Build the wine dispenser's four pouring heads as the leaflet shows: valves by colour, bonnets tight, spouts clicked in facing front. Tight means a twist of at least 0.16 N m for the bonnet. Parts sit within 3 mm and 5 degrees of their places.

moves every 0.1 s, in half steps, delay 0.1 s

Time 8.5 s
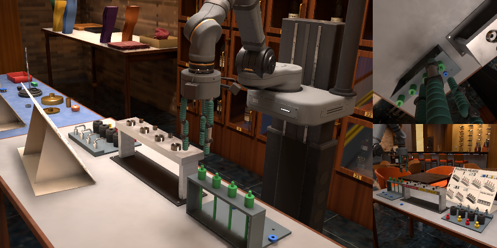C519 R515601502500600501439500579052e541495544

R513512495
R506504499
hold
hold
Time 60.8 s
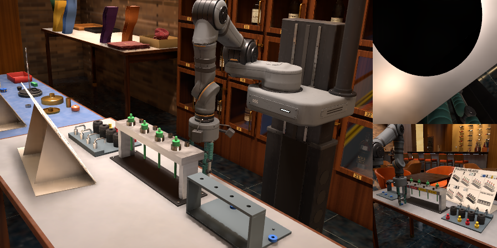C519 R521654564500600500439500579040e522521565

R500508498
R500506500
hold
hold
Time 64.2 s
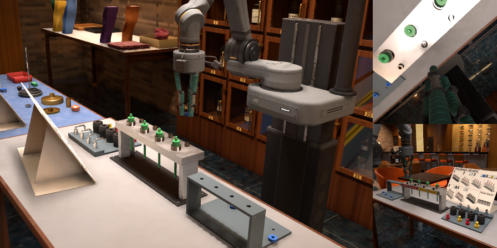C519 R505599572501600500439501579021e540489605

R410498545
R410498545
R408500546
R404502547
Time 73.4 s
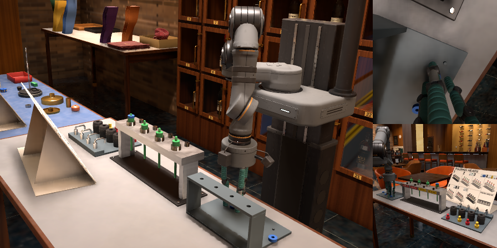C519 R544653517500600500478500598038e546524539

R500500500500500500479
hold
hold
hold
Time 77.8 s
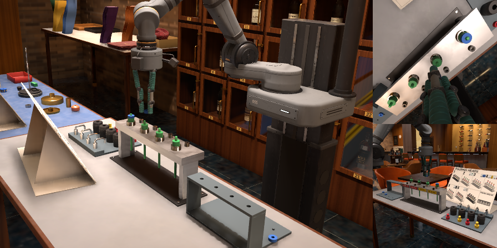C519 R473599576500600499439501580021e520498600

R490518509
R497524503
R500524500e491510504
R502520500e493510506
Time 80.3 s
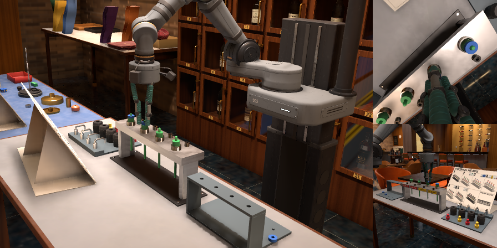C519 R472610578500600500439500579023e515502600

hold
hold
hold
R500490502
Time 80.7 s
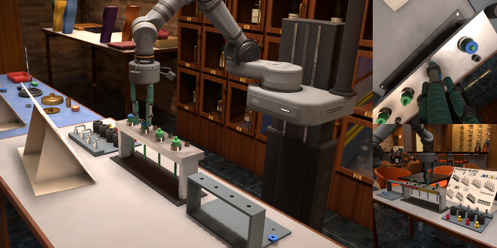C519 R472610578500600500439500579038e515502600

R500478500
R505462495
R513456486
R532470469500508500500
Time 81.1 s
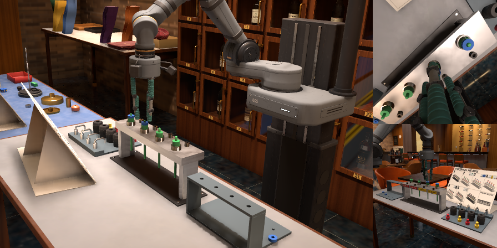C519 R473604577500600500439500579038e517500600

R550488452500518498500
R563498439501522498500
R569502431502522500500
R573504430500522500500
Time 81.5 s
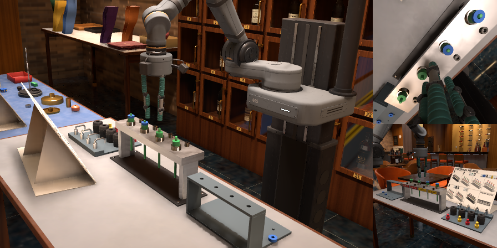C519 R486602564500600500452499588038e525496594

R574502432500522498500
R575500430500522498500
R575500428500524500500
R575500430500524500500
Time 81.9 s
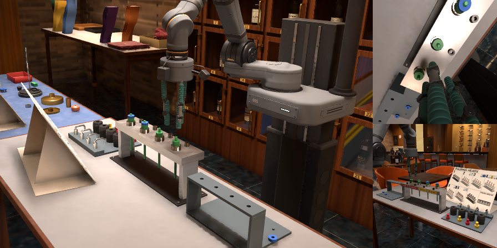C519 R500602551500600501465499594038e530494588

R577502429498522499500e526504465
R576504432498522499500e526508463
R572502433500524498500
R570502427500524498500
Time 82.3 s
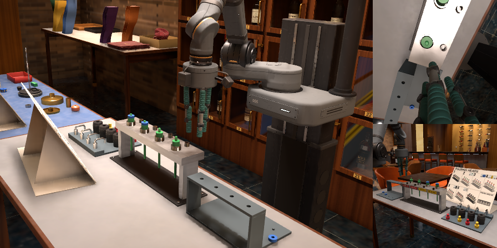C519 R519602534499600500485500599038e538494577

R572504426500522498500
R573504428500522498500
R573504430498524500500
R573502430498524500500
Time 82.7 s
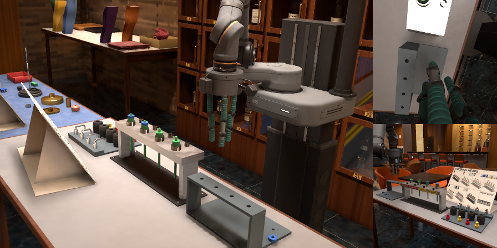C519 R533603519500600501500499600037e542496568

R575502430498522500500
R570510433500526498500
R562522441500528498500
R549540450498518500500e523534453
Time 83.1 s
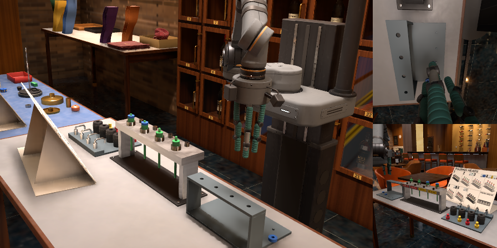C519 R550606503500600501522499597038e551500552

R538560462498506500500e519540454
R523574478
R511584487
R503586497
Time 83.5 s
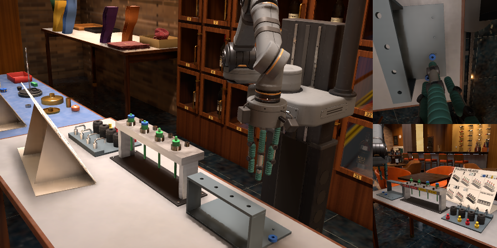C519 R556619497499600501525499597038e554507544

R501586504
R501584504
R500584502
R500576502
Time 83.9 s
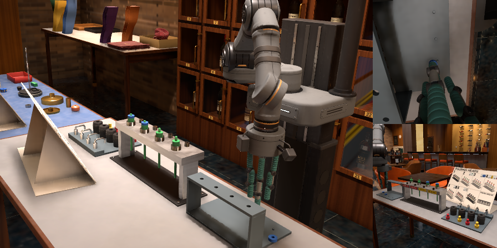C519 R557640497500600501525499597038e555521534

R500564502
R500546502
R500530500
R500514500
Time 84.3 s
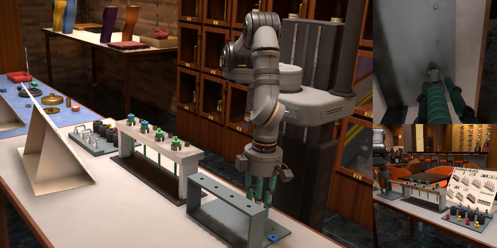C519 R557651498500600501525499597038e555527531

hold
hold
hold
R498504499
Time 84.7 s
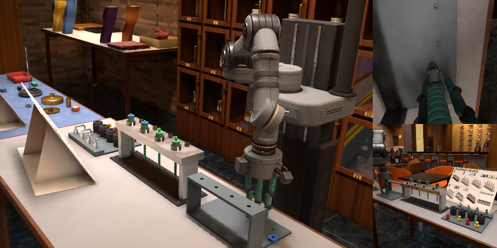C519 R557652498500600500525500597038e555528530

R496506499
R496506499
R498504499
hold
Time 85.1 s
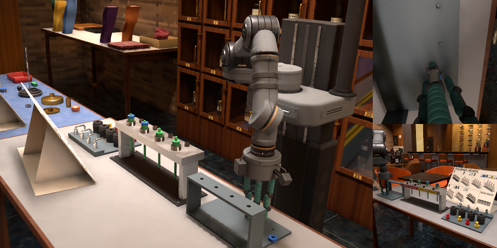C519 R556653497500600500525500597038e555529530

hold
R500500500500500500479
hold
hold
hold
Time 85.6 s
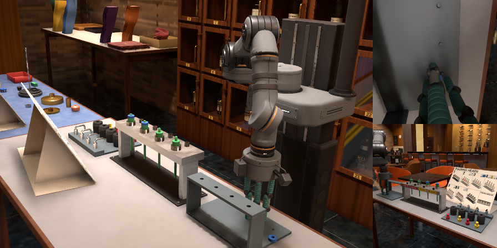C519 R556653497500600500525500597031e555530530

hold
hold
hold
hold
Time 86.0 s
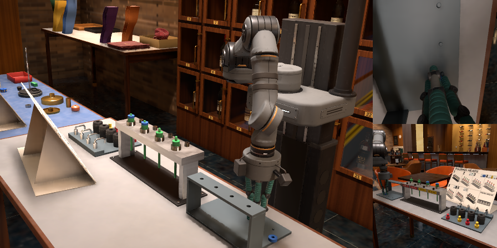C519 R556653497500600500525500597021e554530530

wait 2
R500490500
R500478500
R501466498
R501460498
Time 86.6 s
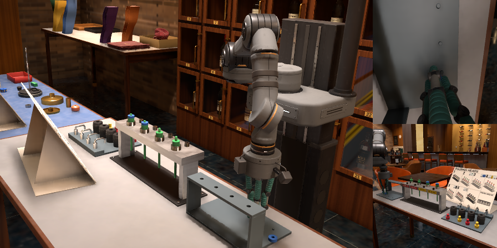C519 R556650497500600500525500597021e554528531

R500448498
R500436498
R500420500
R498410500
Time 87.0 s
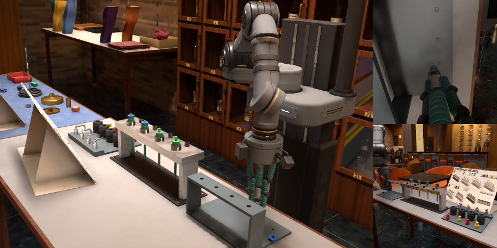C519 R556637497500600500525500597021e554516537

R500404500
R502404501
R501404504
R494406508
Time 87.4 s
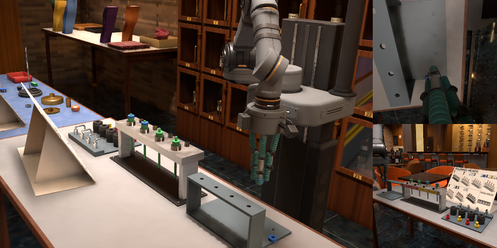C519 R556618497500600499525501597021e554507543

R477422522502492500500
R456442538502484500500
R433466554502478500500
R421488565502472500500
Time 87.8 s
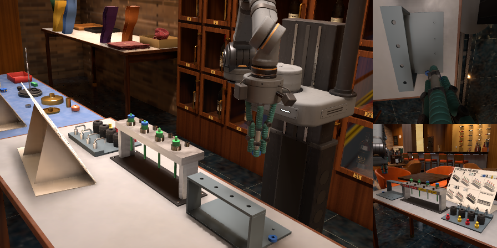C519 R551601502500600499519501598021e551498554

R420500569500470500500
R424502568500472500500
R424500568502472501500
R422500569502472501500
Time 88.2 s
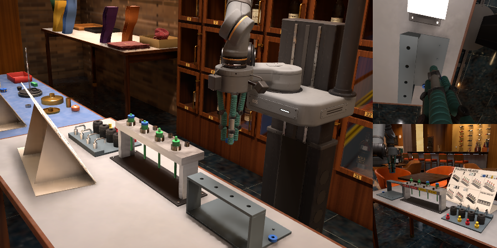C519 R535599516501600499497501600021e544495566

R422500569500472502500
R422500569500472500500e471502550
R422498569500472500500
R423498571502472501500
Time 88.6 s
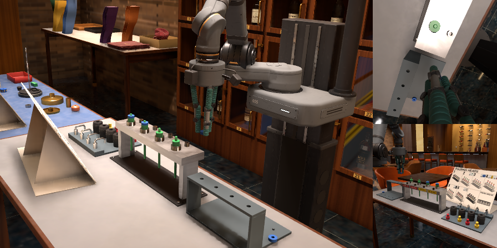C519 R515599534500600500473501596021e536494580

R423498571502472501500
R420498569500470502500
R422500567500472502500
R431500561500474502500
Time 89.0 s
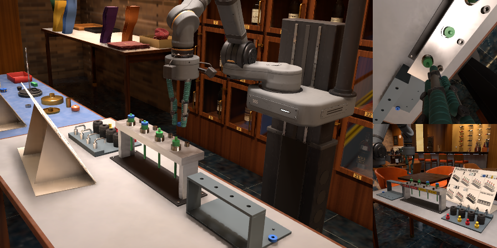C519 R498599549500600500453500588021e530494588

R448500546500478502500
R461502534502482501500
R474506521502488501500
R483512513
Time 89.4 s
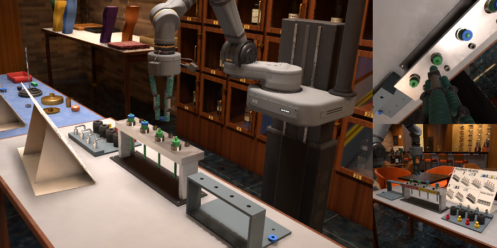C519 R488599558500600500441500580021e527495591

R489518507
R495524503
R498524500
R500518500
